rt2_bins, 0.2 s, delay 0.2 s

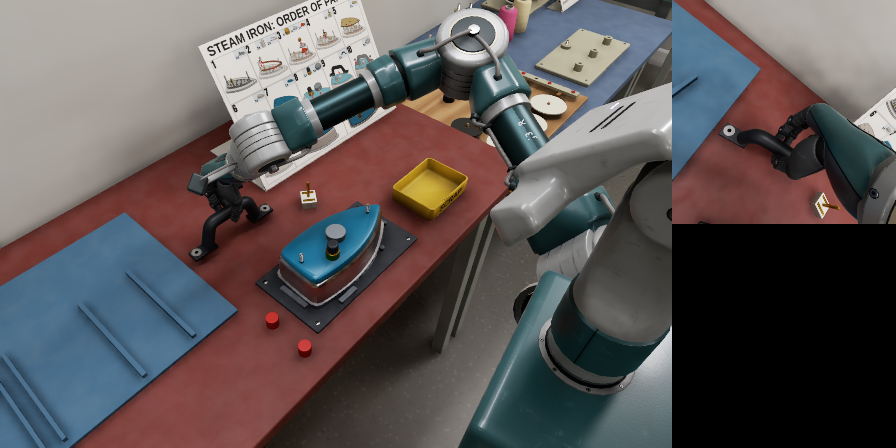R 626 -113 74, 0 0 -100, 99 -17 0, 17, tips 15 28 124, 24 60 126, 6 61 125, -10 43 56, -22 42 51. Base. Camera 113 308 707, 38 -57 -72, -83 -56 0

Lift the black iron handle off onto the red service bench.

0 128 128 127 128 128 128 248 128 128 128 128 128 128 128 128 128 128 128 128 128 128 128 128 128 128
